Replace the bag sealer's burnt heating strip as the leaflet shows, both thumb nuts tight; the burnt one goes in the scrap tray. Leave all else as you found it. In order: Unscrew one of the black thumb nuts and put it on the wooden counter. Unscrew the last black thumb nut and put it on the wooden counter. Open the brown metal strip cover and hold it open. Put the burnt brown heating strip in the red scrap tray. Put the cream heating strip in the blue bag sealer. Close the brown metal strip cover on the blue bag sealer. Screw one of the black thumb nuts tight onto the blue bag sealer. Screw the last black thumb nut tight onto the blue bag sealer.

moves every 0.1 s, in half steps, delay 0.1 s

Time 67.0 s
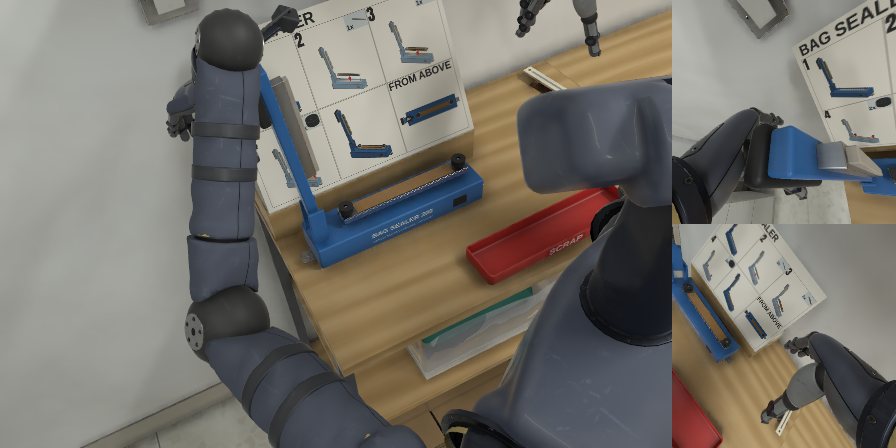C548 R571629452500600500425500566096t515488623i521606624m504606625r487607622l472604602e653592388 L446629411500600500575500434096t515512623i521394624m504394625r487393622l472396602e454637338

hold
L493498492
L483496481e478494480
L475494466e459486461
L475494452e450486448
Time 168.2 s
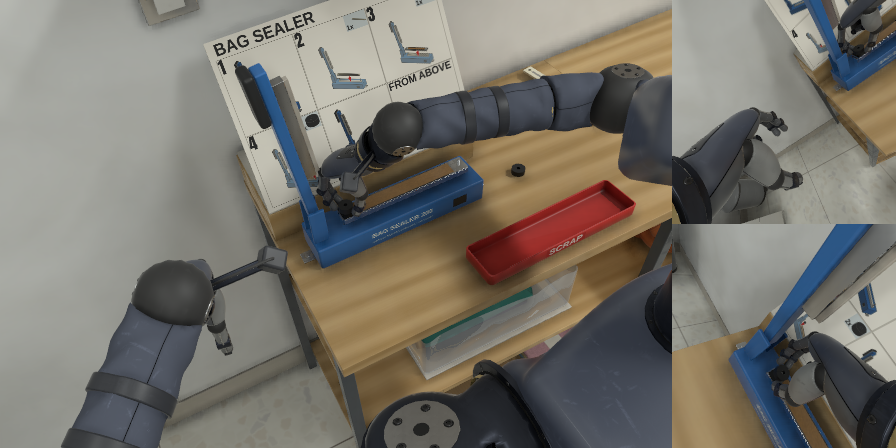C548 R484679421500600499424501565027t515527624i524568625m507569625r491540559l478540553e584633417 L443655352500600500541500409070t515496625i524411626m506411625r490460566l478461560e434620252

R498498501502608499500t500503501i500497501m500496501r499500507l501499506
R500498500502590499500i500497501m500496501e428494464
R500498500501560497500t500503500i500496500m500496500
R502500499501506497500t500502499i500500499m500498499r500500501l500500501
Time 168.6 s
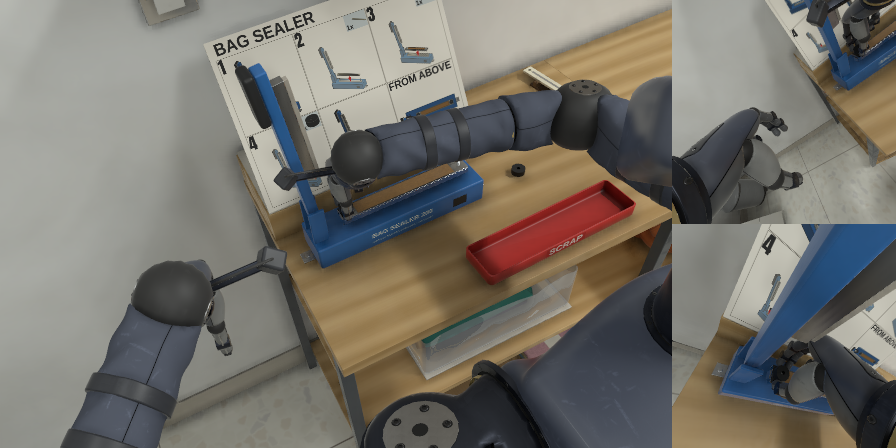C548 R483679421500600499488501599022t515529625i524565626m507566626r490540566l479539559e567633409 L443656352500600500541500409070t515496625i524411626m506411625r490460566l478461560e434621252

R502500499502454499500t501506498i499499499m500497498r500500497l500501498
R503500501500418500500t501504498i499500499m500498498l500500497
R503500501500400500500t500505499i499498500e578500536
R502500499500394500500m500497499r500500497l501500498
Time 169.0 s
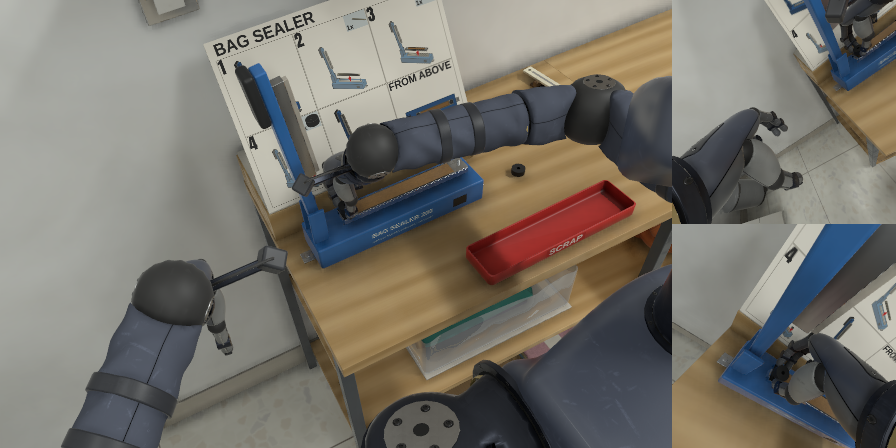C548 R484679421501600500440500580021t516530624i523566625m507566625r490540563l479539557e578633414 L443655352500600500541500409070t515496625i524411626m506411625r490460566l478461560e434620252

R500498500498396501500m500498500e560500521
R500498500499412503500t500501500i500499500m500499500r500501500l500501500
R501498502499438503500t500499500i500501500m500501500r500500502l500500501e519502506
R500500500498490501500t500497500i500503500m500502500
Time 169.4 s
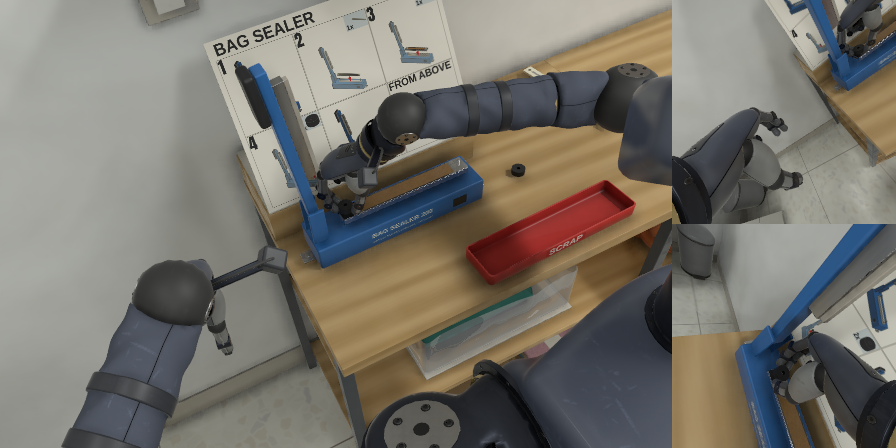C548 R484679421500600500404500528021t516530624i523566625m506566625r490540562l479540556e587634417 L443655352500600500541500409070t515496625i524411626m506411625r490460566l478461560e434620252

R500500500500542500500m500503500
R499500498500578500500e476502492
R499498498500596500500i500498500m500499500l500500501
R497500499500606500500t499499500i500499500m500499500r500500502l500500502
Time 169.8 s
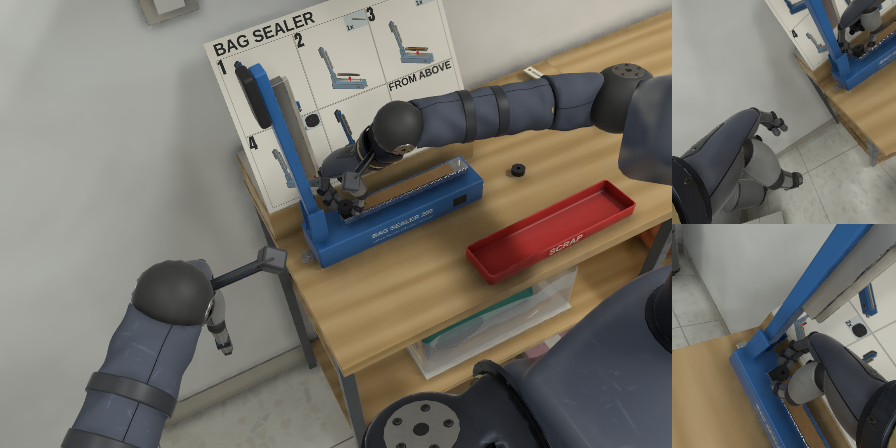C548 R484679421500600499422501563026t516528624i523568625m506569625r490540563l479539557e585633417 L443655352500600500541500409070t515496625i524411626m506411625r490460566l478461560e434620252

R498500501502608499500t499503500i501497500m500497500r500500503l500500503e415492464
R497500499502592499500t499502500i500499500m500499500r500500502
R499498498502568499500t500507499i500497499m500497499r500500499l501500499
R502498499501518497500t501510497i499496499m500495498r500500497l501500497
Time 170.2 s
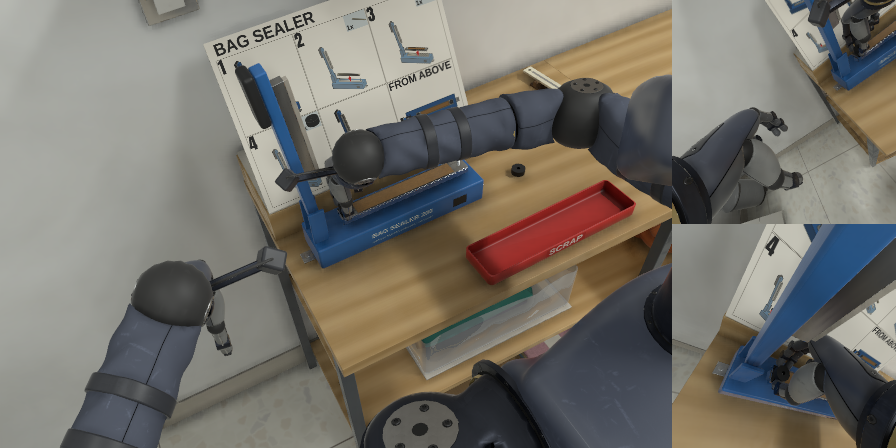C548 R483679421499600500488500599022t515530624i523566625m506567626r490540566l479539559e567633409 L443656352500600500541500409070t515496625i524411626m506411625r490460566l478461560e434620252

R503500501501464497500t501510497
R503500501500424500500i500495499m500494498r500500497l501500497e561494534
R503500501500402500500i500495499r500500497
R503500501500392500500t499509498l500500498
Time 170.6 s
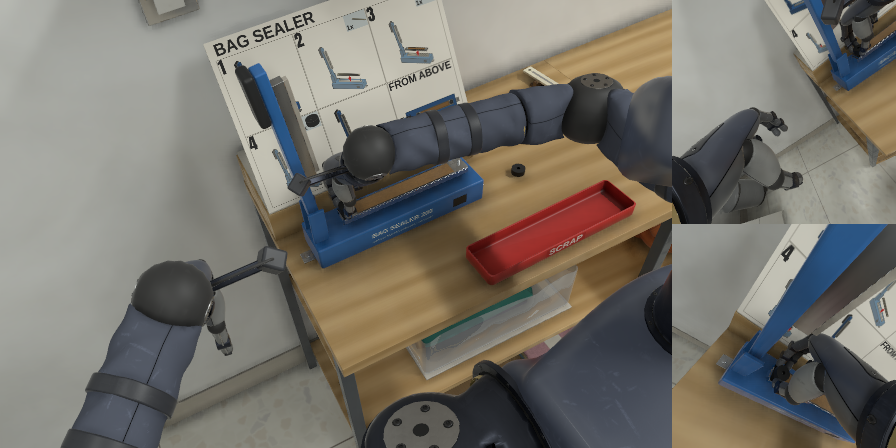C548 R483679421501600500452500588019t516531624i524565625m507566625r490540562l479539556e573633412 L443655352500600500541500409070t515496625i524411626m506411625r490460566l478461560e434620252

R503500501498394501500t499507498i499496499m500496499r500500498l500500498e566502524
R501500502499408503500t500503499i500499499m500498499r500501500l500500499e541492515
R501500502499430503500t500499500i500501500m500501500r500500501l500500501
R501500502501478502500t500498500i500502500m500502500
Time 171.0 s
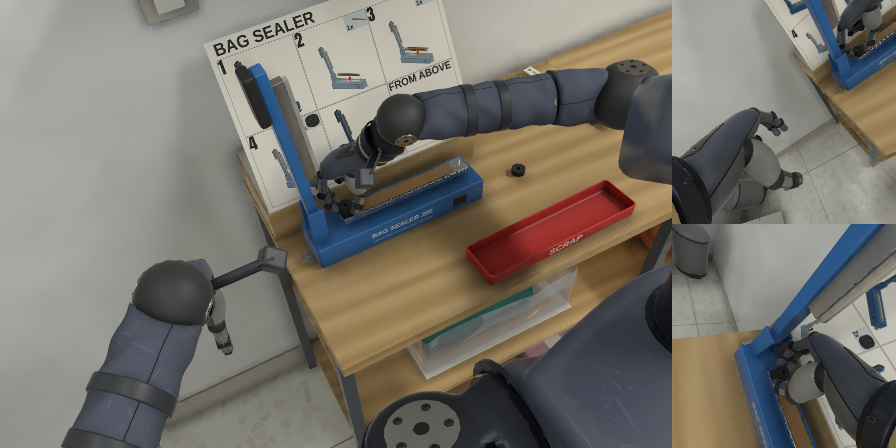C548 R484679421501600500404501529021t517530624i524565625m507566625r490540561l479539554e587633417 L443655352500600500541500409070t515496625i524411626m506411625r490460566l478461560e434621252

R500500500500532500500t500497500i500503500m500504500
R499500498500572500500i500503500m500503500e476510492
R497498497500596500500t500501500i500501500m500499500
R497500499500608500500t499500500m500498500r500500502l500500502
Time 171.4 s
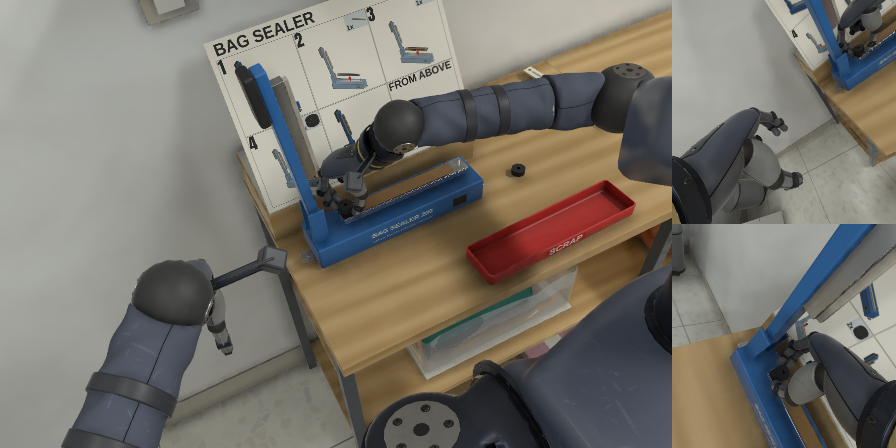C548 R484679421501600499427501568026t516528624i524568625m507569625r490540562l479539555e582634416 L443655352500600500541500409070t515496625i524411626m506411625r490460566l478461560e434621252

R498498501500610500500t499500501r500500505l500500504
R497500499502596499500t499502500i500497500m500496500
R499500498502574499500t499502500e435488466
R500500500502544499500i500497500
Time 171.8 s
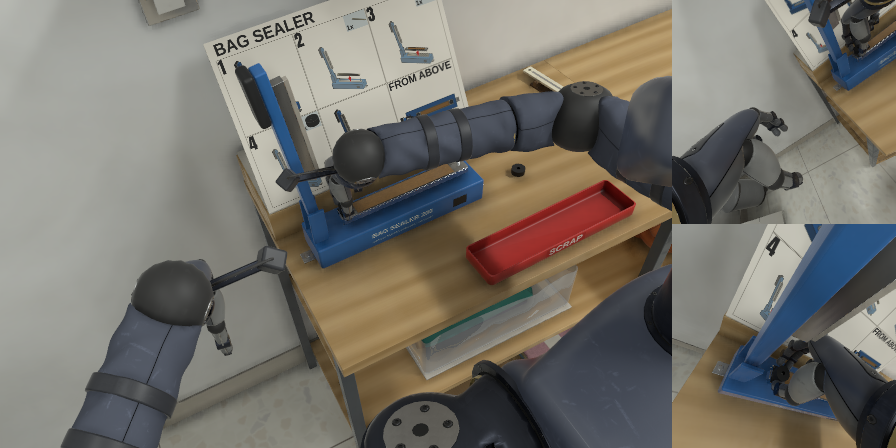C548 R483679421500600500488500599022t515529624i524566625m507566625r490540566l478539559e567633409 L443656352500600500541500409070t515496625i524411626m506411625r490460566l478461560e434621252

Ri500501500m500499499r500501500
Rt501506499i499500500m499498499r500501498l500500498
Rt501508498i499499499r500500497l501500497
Ri500497499m500496499r500500497
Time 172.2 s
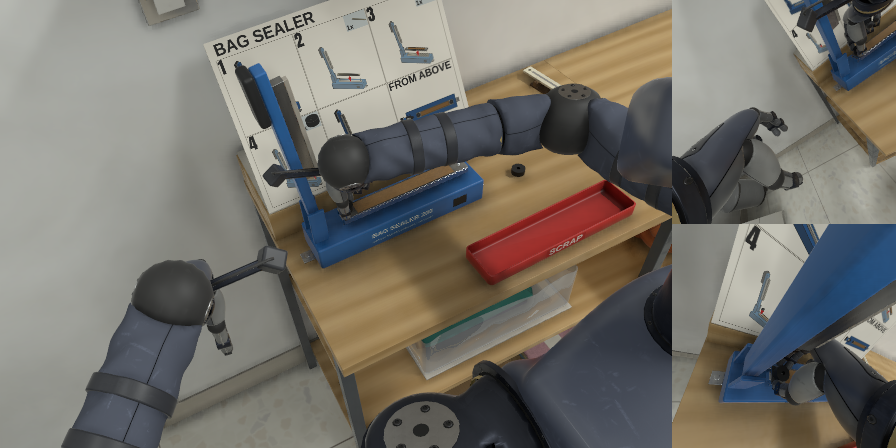C548 R483679421500600500495500600021t515530624i523566625m506566625r490540565l479539558e565633407 L443655352500600500541500409070t515496625i524411626m506411625r490460566l478461560e434621252

R502500499500478500500r500500497l501501497
R503498501500452500500i500498500r500500497
R503498501498424501500r500500497l500500498e563494535
R502500499498402501500t500507498r500500497l500500498
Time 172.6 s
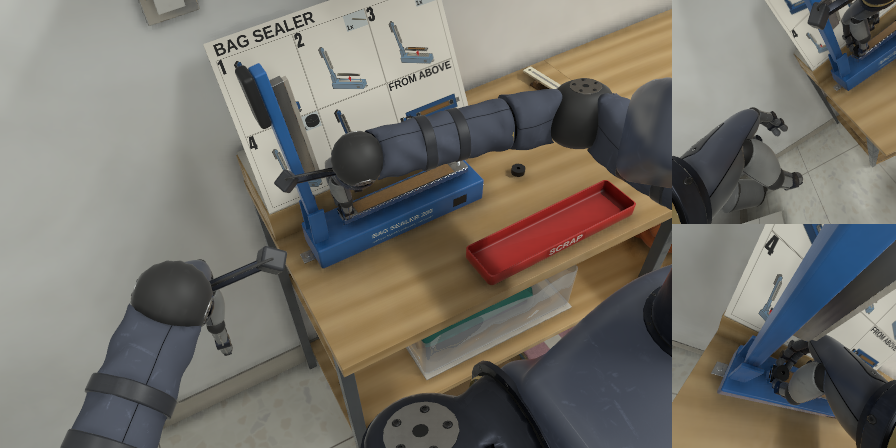C548 R483679421500600500462500593020t516531624i524565625m506565625r490540561l479540555e573632412 L443655352500600500541500409070t515496625i524411626m506411625r490460566l478461560e434621252

R502500499500394500500t500508498i499497500m500496499r500500497l500500498
R502500499500394500500e561500523
R500500500498408501500t500503499i500499499m500498499r499500500
R500500500499428503500t500499500i500500499m500500499r500500502l500500501e526502508
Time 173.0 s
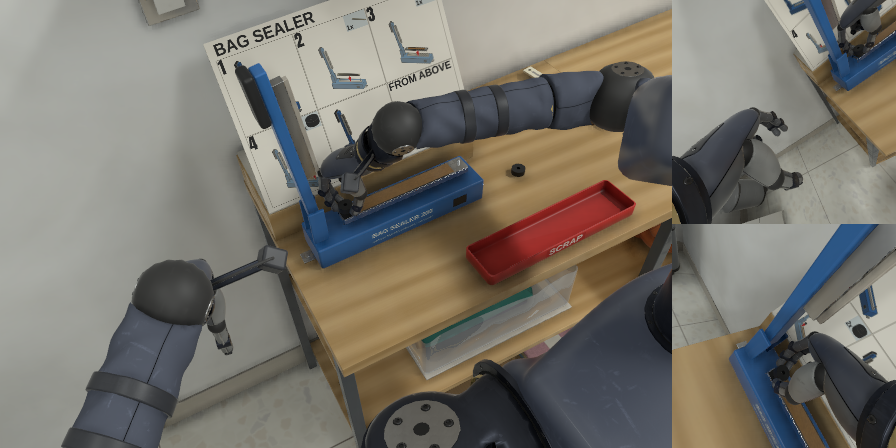C548 R484679421501600500409501541020t516531624i523565625m506565625r490540559l479540553e586633417 L443655352500600500541500409070t515496625i524411626m506411625r490460566l478461560e434620252

R500500500499474503500t500498500i500502500m500502500
R499500498500526500500t500497500i500504500m500503500
R499500496500568500500t500497500m500503500e474506492
R499500498500596500500t500499500i501500500m500501500
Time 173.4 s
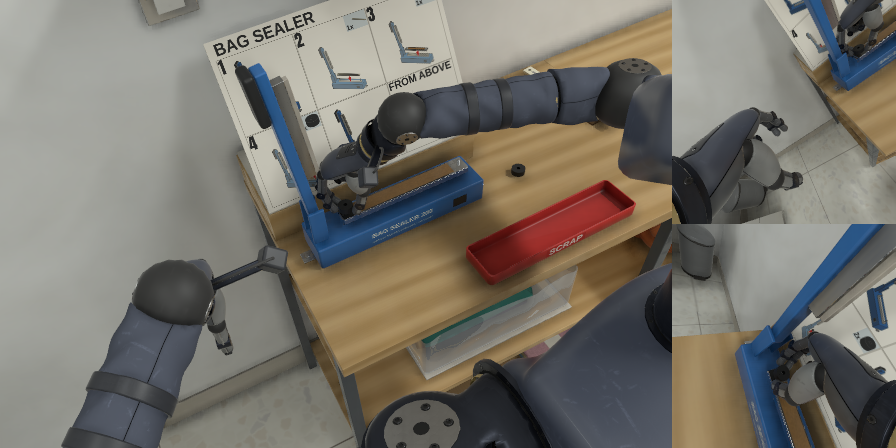C548 R484679421500600500414500551026t516528624i523568625m506568625r491540561l479540554e585633417 L443655352500600500541500409070t515496625i524411626m506411625r490460566l478461560e434620252

R500500500500608500500i500498500r500500501l500500501
R498498501500610500500t499500501i500501501r500500505l500499506
R498500501502598499500t499503500i500497500m500496500
R500500500501576497500t499503500i500496500e437494465
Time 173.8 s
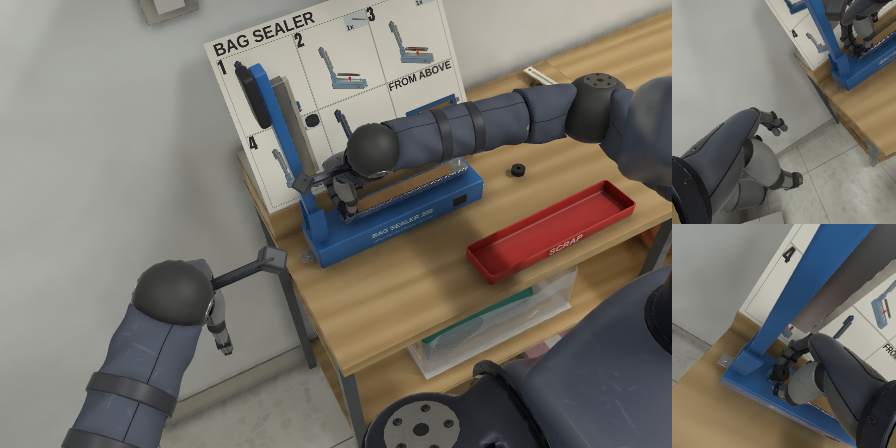C548 R483679421499600499467501594026t516527624i524568625m506568625r491540563l479539557e574633413 L443655352500600500541500409070t515496625i524411626m506411625r490460566l478461560e434621252

R502500499501528497500i500495500m500496500
R502500499502474499500t500503499i499500500m500500499l500500499
R503500501500430500500t501507498i499499499m500498498r499500498l500500497e556494531
R502500499500404500500t501510497i499497498m500497498r500500497l501500497
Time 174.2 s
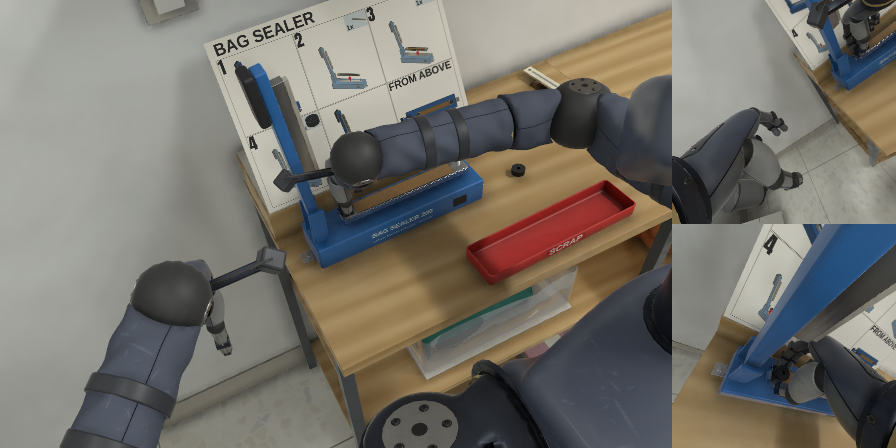C548 R483679421500600500464500593021t516530624i523566625m506566625r490540565l478539559e573632412 L443656352500600500541500409070t515496625i524411626m506411625r490460566l478461560e434620252

R502498499500396500500t500509498
R500498500498398501500i500496499m500496499r500500497l501501497e566508524
R500498500498408501500t499504499i500498500m500498500r500500499l500500499
R500498500501424502500t500499500i500500501m500499500r500500501l499500501
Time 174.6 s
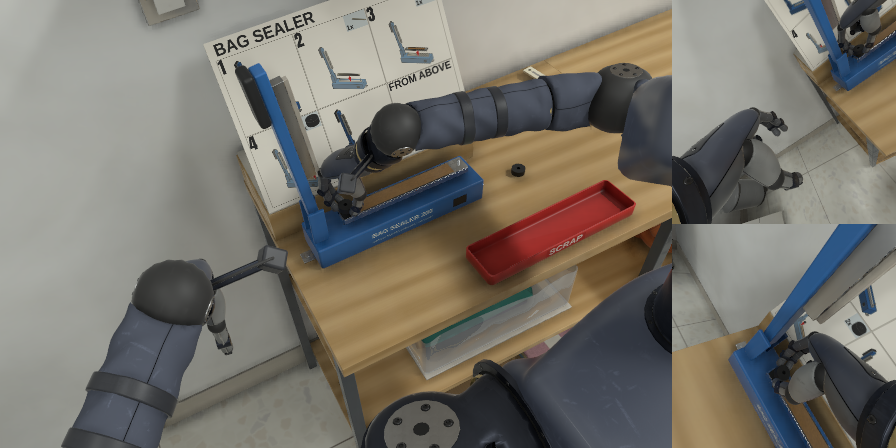C548 R484679421501600500414501551020t516531624i523565625m506566624r490540562l479540556e584633416 L443655352500600500541500409070t515496625i524411626m506411625r490460566l478461560e434620252

Rt500498500i500502500m500502500
R500500500499516503500t501498500i500503500m500503500
R500500500500562500500
R497498499500588500500i500501500m500501500
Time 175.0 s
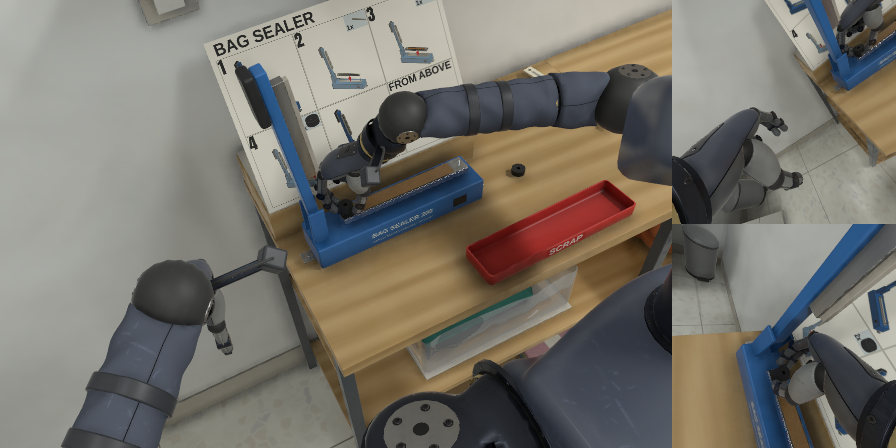C548 R484679421500600500412500548025t516529624i523568625m506569625r490540563l478539557e586634417 L443655352500600500541500409070t515496625i524411626m506411625r490460566l478461560e434620252

R497498499500602500500t500499500i500498500m500498500r500500501l501500501
R498500501500610500500t499499500i500498500
R498500501502602499500t499502501i500497501m500496501r500500502l501500502
R500500500501582497500i500496501m500496501
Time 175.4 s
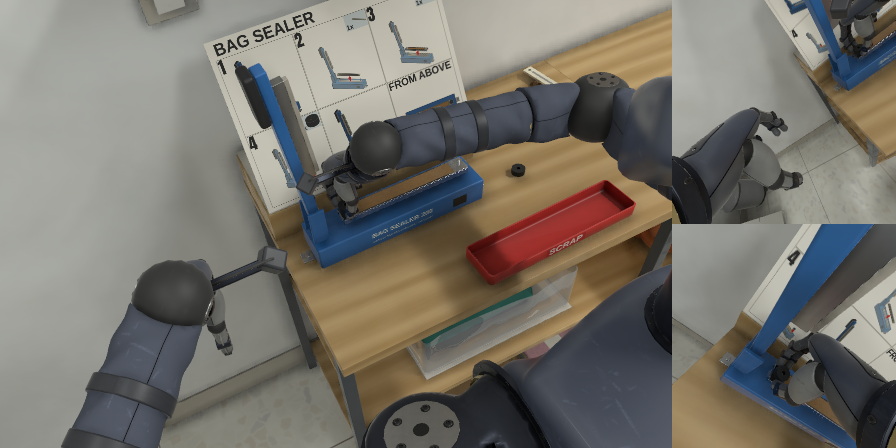C548 R483679421499600499470501595024t516528624i523566625m506567625r491540565l479539558e571633411 L443655352500600500541500409070t515496625i524411626m506411625r490460566l478461560e434621252

R502500499501544497500t499502500i500500499m500499500
R502500499502490499500t500505498i500499499m500498498r500501498l500500498e506494504
R503500501500444500500t500506498i500499499m500497498r500500497
R503500503500412500500t501507497i500497499m500496498
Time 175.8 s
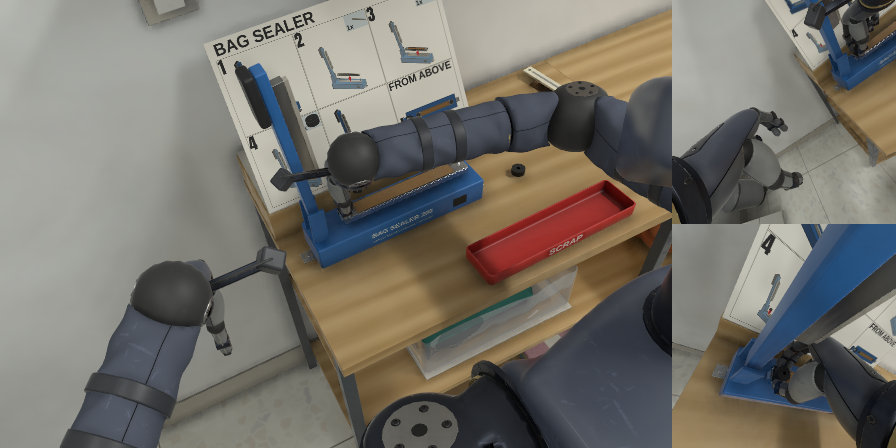C548 R483679421500600500476500597021t516531624i523565625m506567625r491540565l479539558e568633409 L443656352500600500541500409070t515496625i524411626m506411625r490460566l478461560e434621252

R503500501500396500500t500507498r499500497l501500497e580502535
R503500501500392500500t499509498i499496499m500495499
R503498501500400500500t499505499i500498500m500497500r500500499l500500499e555498519
R501498502501420502500t500501500i500499500m500499500r501500501l500500501
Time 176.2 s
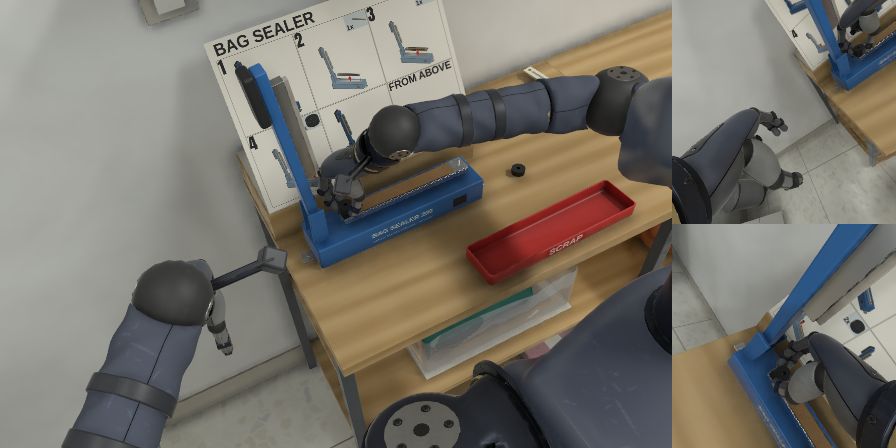C548 R483679421501600500411501547020t517531624i523565625m506566625r490540561l479539555e585633417 L443655352500600500541500409070t515496625i524411626m506411625r490460566l478461560e434621252

R501500502499454503500t500498500i500501500m500501500r501500502
R501500502498506501500t500497500i500503500m500503500l500500502e503492501
R501500502500552500500t499497500l500500501e486494496
R499500498500584500500
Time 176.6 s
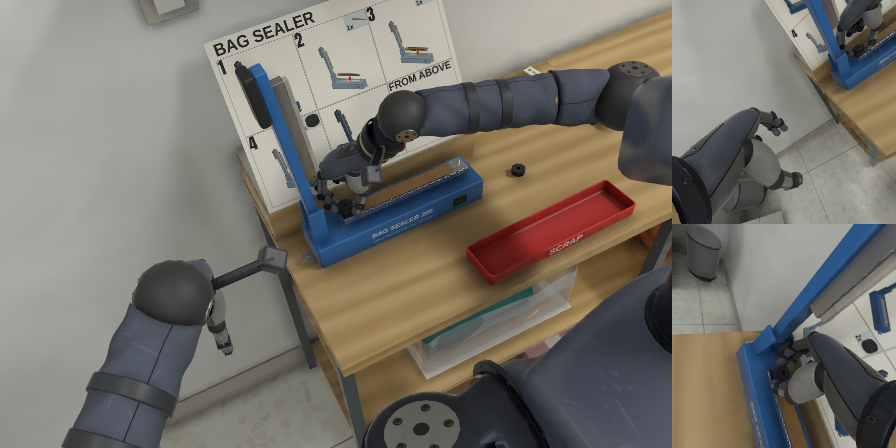C548 R484679421501600500411501545025t517528624i524567625m506568625r491540563l479539557e586633417 L443655352500600500541500409070t515496625i524411626m506411625r490460566l478461560e434620252

R499500498500600500500t499500500i500499500m500499500r499500501l500500501
R497498499502608499500t499499500i500499500r499500502
R497498499502604499500t498503501i500497501m500495500r499500503l500500502
R499498498502586499500t499500500i500501500m500499500e425494463
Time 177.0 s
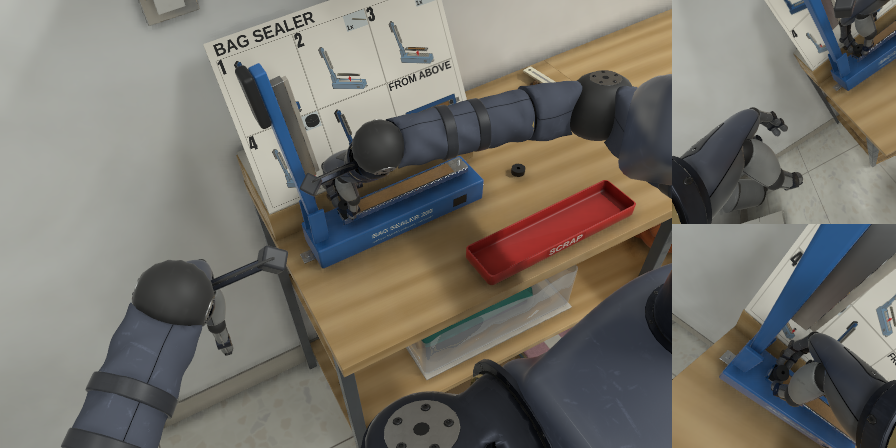C548 R483679421500600499467500594025t516527624i524566625m506567625r490540565l478539558e572633411 L443655352500600500541500409070t515496625i524411626m506411625r490460566l478461560e434620252

R502500499502562499500t500505499i500499500m500497499r500501500
R502500499500532500500t501509498i499497499m500496498r500500497l500500497
R502500499500510500500t501509498i499496499m500495498l501500497
Rt500506499r500500497
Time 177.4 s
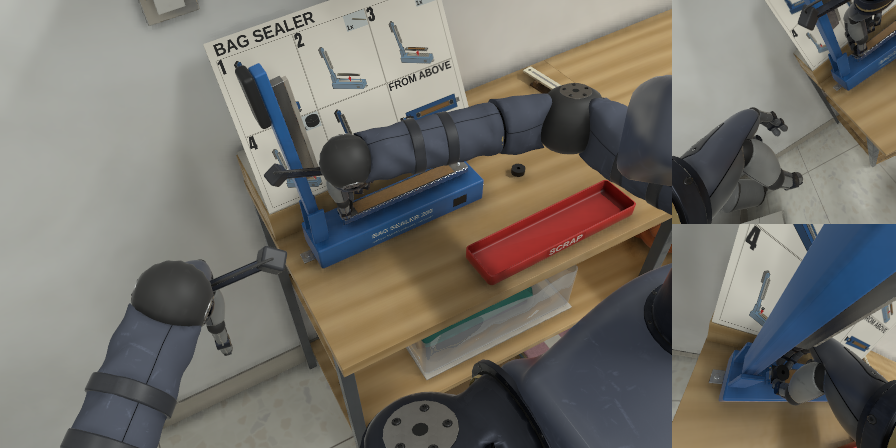C548 R483679421499600500495500600020t516531624i523566625m507566625r490540563l478539557e565633408 L443655352500600500541500409070t515496625i524411626m506411625r490460566l478461560e434620252

Ri500496499r500500497l501501498
R500498500499496498500t500506498l501501498
R500498500499480498500m499495499r500500497l500500498
R500496500500458500500t500507498r500500497l500500498
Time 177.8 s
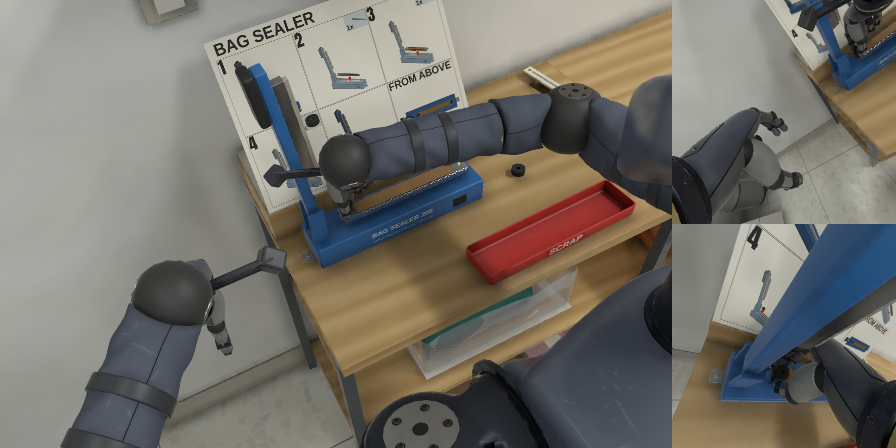C548 R483679421501600500492500600020t515531624i524565625m507566625r490540561l479540555e565633408 L443655352500600500541500409070t515496625i524411626m506411625r490460566l478461560e434620252

R502496499501426502500i499496499l500500498e563496535
R502498499498402501500t500508498r500501497l500501498
R502498499498392501500t500509498i499495499l500501498
R502498499499392503500t500506499i500497500m500497499r500500499l500500499e568508525
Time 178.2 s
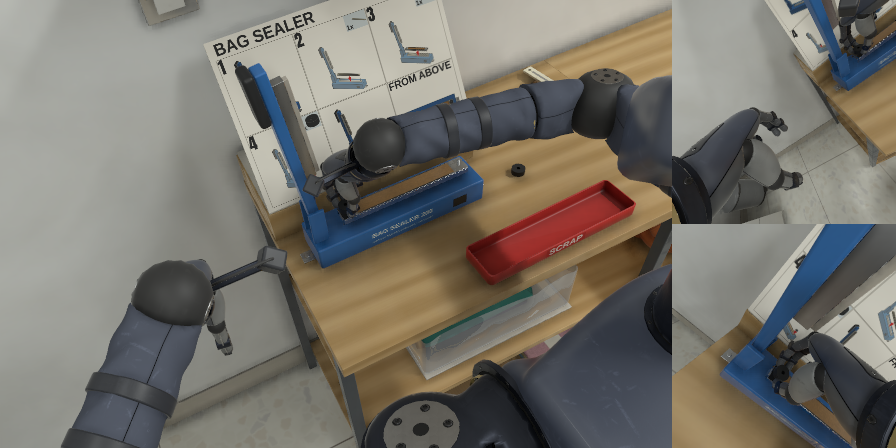C548 R484679421501600500430501571019t516531624i523565625m506565625r490541557l478541552e581633415 L443655352500600500541500409070t515496625i524411626m506411625r490460566l478461560e434620252

R502498499501402502500t500501500i500499500m500499500r500499501l500499501
R500498500501430502500t500499500i500501500m500501500
R500498500499488503500t500497500i500502500m500502500
R499500498498544501500t500497500i500504500m500504500
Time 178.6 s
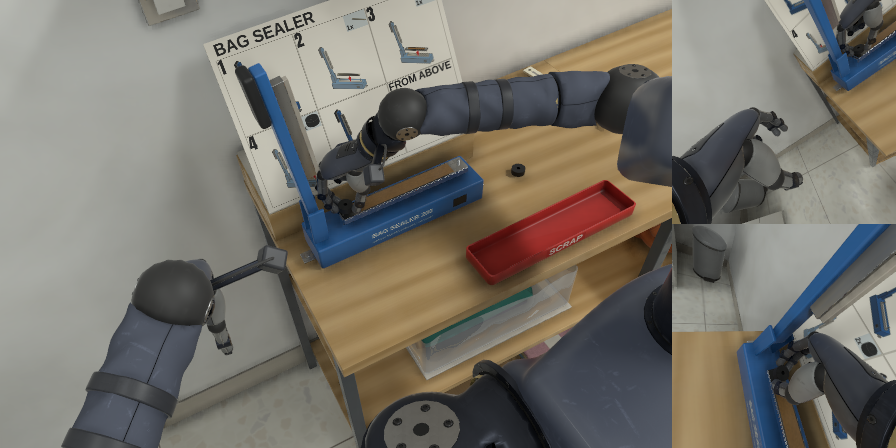C548 R484679421500600500406500533022t516529624i524566625m505566626r490540558l478540553e587634417 L443655352500600500541500409070t515496625i524411626m506411625r490460566l478461560e434621252

R499500498500580500500
R499500498500600500500i500499500m500501500r500500502l501500502
R497500499500608500500i500498500r500499503l501499503
R496500501500606500500t499503500i500495500m501494500r500500508l501499506
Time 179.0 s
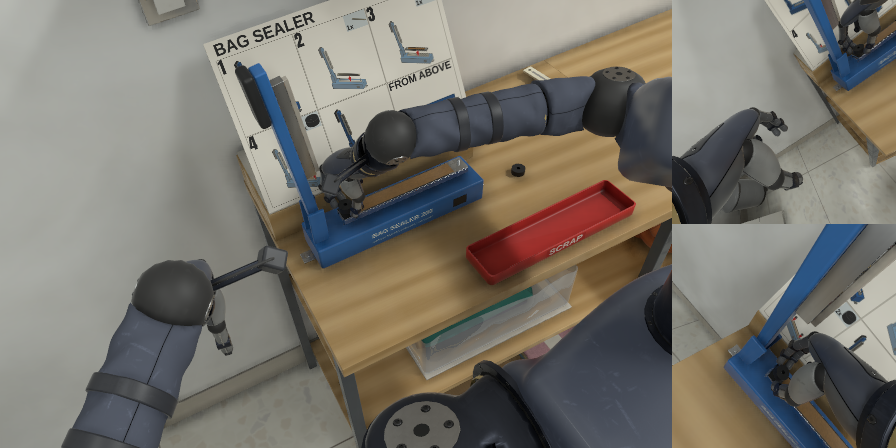C548 R484679421500600499448500585026t516527624i524567625m505569626r490540560l479540555e577633414 L443655352500600500541500409070t515496625i524411626m506411625r490460566l478461560e434621252

R497500499502590499500i500499500m501498500r500501506e423492461
R499500498501560497500t500507498i500497499m500497498r500501503l500500502
R502500499501506497500t500501500i500499500m500498499r500501501l500500501
R504500501500456500500t501504499i500497499m500495498r500500499l500500499e535492522
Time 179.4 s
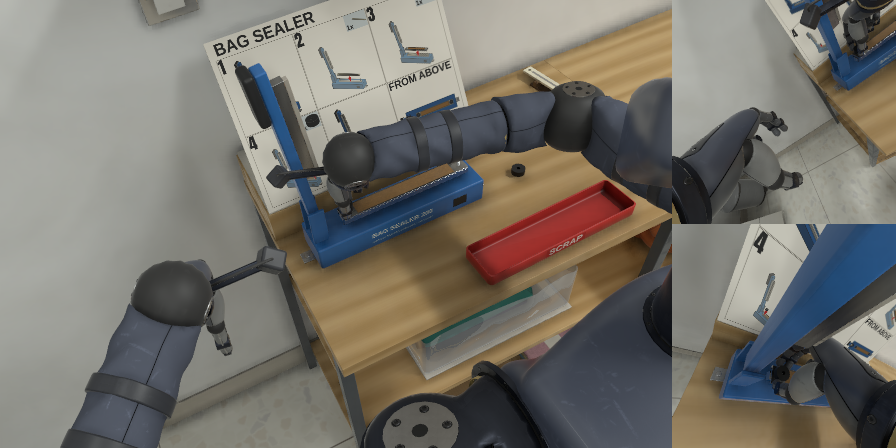C548 R483679420500600500488500599021t515531624i524565625m506567625r490540565l479539559e567633409 L443656352500600500541500409070t515496625i524411626m506411625r490460566l478461560e434621252

R504498501500418500500t501507498i499495499m500493498r500500497l500500498
R503498501500398500500t500509498l501500497
R503500501500396500500i499495499r500500497
R503500501500400500500t499507498i499496499m500496499e558508520
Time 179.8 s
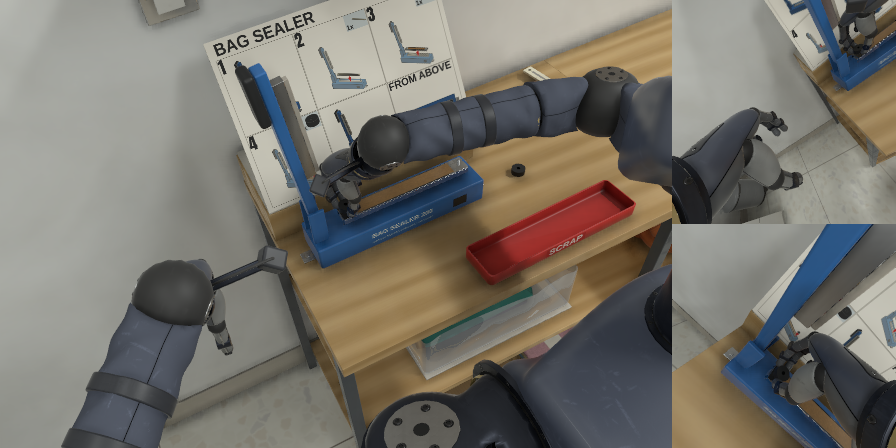C548 R483679421501600500426500567019t516531624i524564625m506565625r491540562l479539556e582633416 L443655352500600500541500409070t515496625i524411626m506411625r490460566l478461560e434621252

R503500501498414501500t500503500i500499500m500498500r499500500l500500501
R501498502499436503500t501499500i500501500m500501500r500500501l499500501
R501500502499484503500t501498500i500502500m500502500
R500500500500536500500t500497500i500504500m500503500
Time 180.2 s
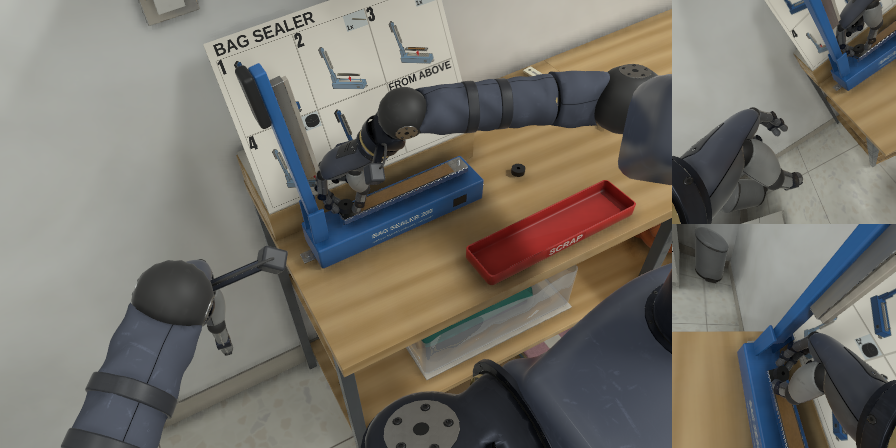C548 R484679421500600500405500530022t516529624i524566625m506567625r490540563l478539557e587634417 L443655352500600500541500409070t515496625i524411626m506411625r490460566l478461560e434620252

R499500498500574500500m500503500
R499498498500594500500t500499500i500500499m500500499r500500501
R497500499500604500500t500499500i500499500m500499500r500500502l500500501
R498500501500608500500t499502500i500498500m500498500r499500503l501500503
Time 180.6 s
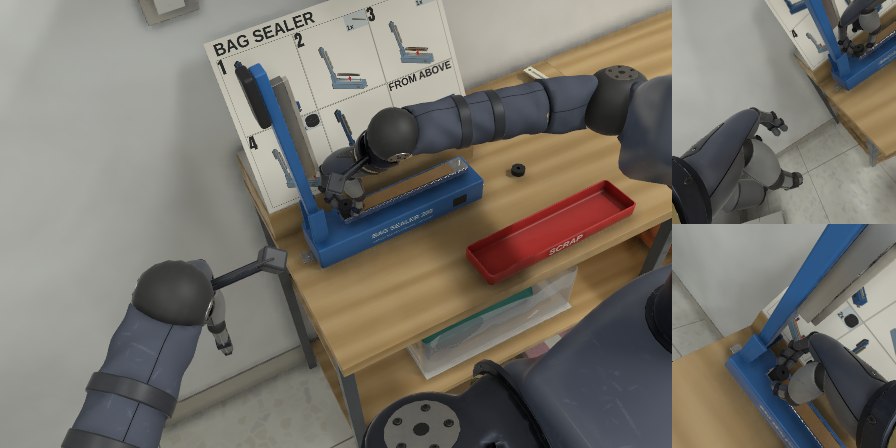C548 R484679421500600499442501582026t516527624i524567625m506568625r491540564l478539557e578633414 L443655352500600500541500409070t515496625i524411626m506411625r490460566l478461560e434620252

R497500499502594499500t499503500i500497500m500496500
R499500498501572497500t499500500i500501500m500499500e435490466
R502500499501522497500t500504499i500499500m500498499l500501500
R502498499502468499500t501509498i499497500m500497499r500500497l500500498e527488516
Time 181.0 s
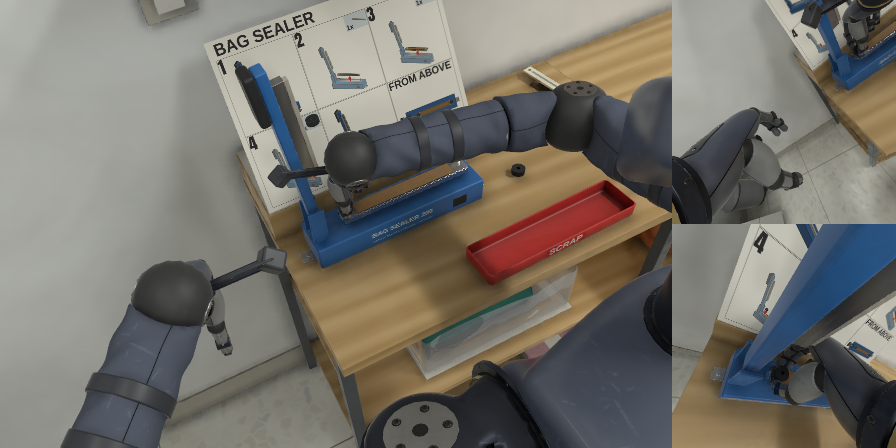C548 R483679421500600500487500599023t515529624i524567625m506566625r490540566l479539560e567632409 L443656352500600500541500409070t515496625i524411626m506411625r490460566l478461560e434621252

R503500501500428500500t500508498l501500497
R503500501497404499500t500504499i500498499l501500497
R502502499498396501500t500505499i500497499m500497499r500500497l501501497e574508531
R500502500500396500500l500500498
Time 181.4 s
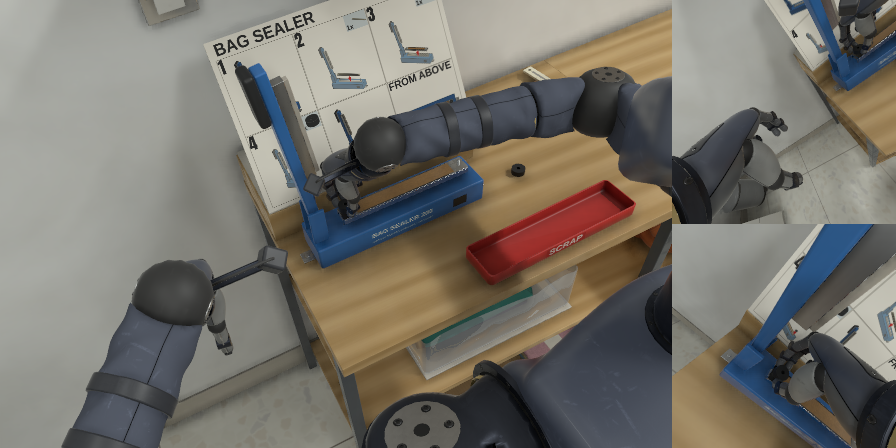C548 R484679421501600500430501571020t515531624i524565625m506566625r490540563l479539556e581632415 L443655352500600500541500409070t515496625i524411626m506411625r490460566l478461560e434620252

R500500500501408502500t500503499i500499500m500498499r500500499l500500499
R501500502499426503500t500500499i500501500m500501500r500500502l500500501
R501500502499468503500t500499500i500502500m500502500r500500502
R500500500498522501500t500497500i500504500m500503500
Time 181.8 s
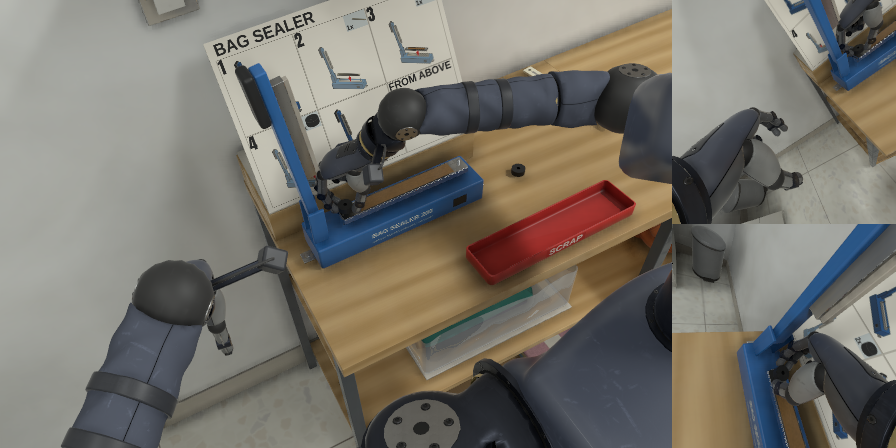C548 R484679421500600500404500529022t515529624i524566625m506567625r490540563l479539556e587634417 L443655352500600500541500409070t515496625i524411626m506411625r490460566l478461560e434620252

R499500498500564500500m500503500
R499500498500590500500
R499500498500604500500i500499500m500499500r500500501l500500501
R497500499502610499500r500500502l500500502
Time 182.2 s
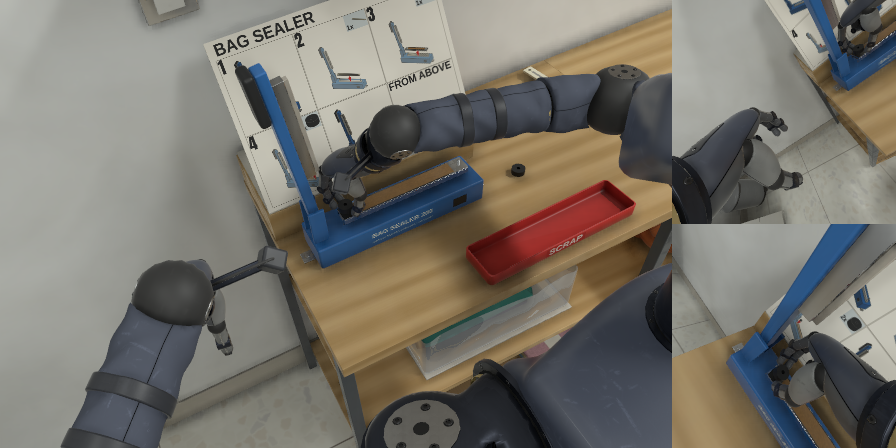C548 R484679421500600499438501578027t515527624i524569625m506569625r490540563l479540557e580633415 L443655352500600500541500409070t515496625i524411626m506411625r490460566l478461560e434620252

R498500501502600499500t500503500i500496500m500496500r500500503l500500503
R498500501502580499500i500496500m500496500
R500500500501552497500i500496500m500496500e452496472
R500498500499524498500i500499500m500499500
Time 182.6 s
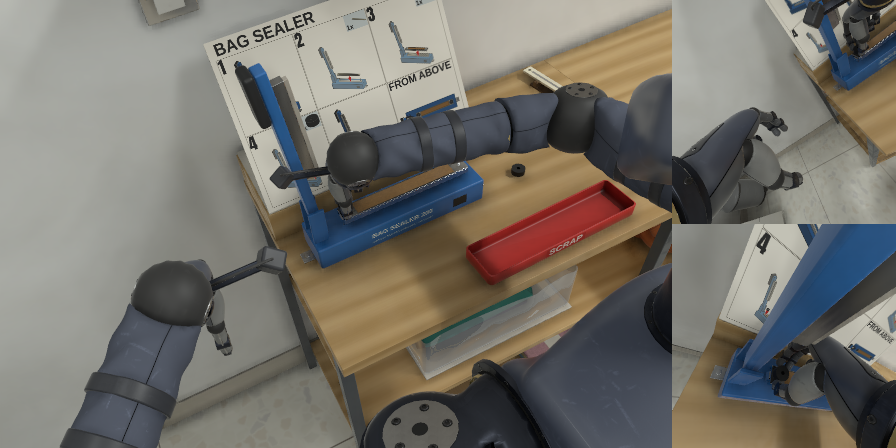C548 R483679421500600500489500599022t515529624i524565625m506566625r490540566l478539559e568634409 L443655352500600500541500409070t515496625i524411626m506411625r490460566l478461560e434620252

Rt501506498i499499499m500498499r500501498l501500498
Rt501508498i499498499m500497499r500500497
Ri499497499l501500497
R502500499500486500500t500508498i500495499m500495498r500500497
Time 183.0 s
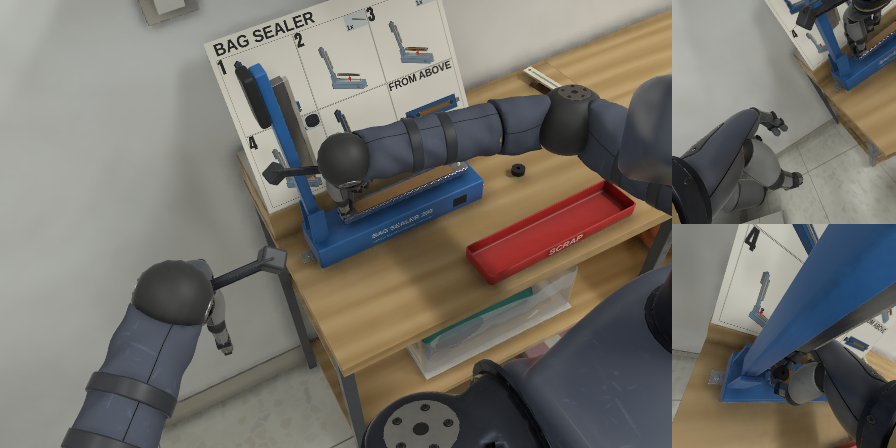C548 R483679421500600500495501600020t515531623i523565625m506565625r490540564l479540557e565633407 L443655352500600500541500409070t515496625i524411626m506411625r490460566l478461560e434620252

R502500499500460500500r500500497l501500498
R502500499500432500500r500500497l500500498
R502500499500408500500t501508498r500500497l500500498e575498537
R502500499500396500500l500500498
